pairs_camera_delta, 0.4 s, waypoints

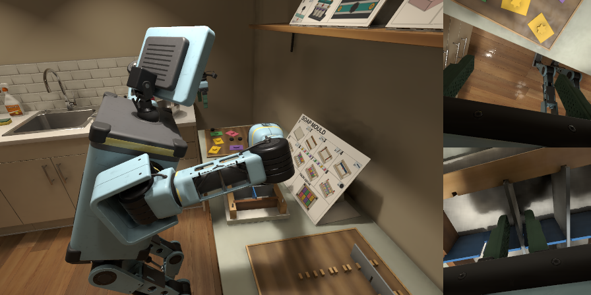R 155 133 968, 4 87 49, 9 49 -87, 22. L -104 -247 1242, 5 87 49, 33 45 -83, 110. Base. Camera 674, -4 -87 -49

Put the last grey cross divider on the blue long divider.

R: position x=+1 y=-23 z=-18 rotation rx=+0.0 ry=-0.2 rz=+0.3 | L: position x=+0 y=+0 z=+0 | base forward=-1 left=+0 turn_left=+0.0
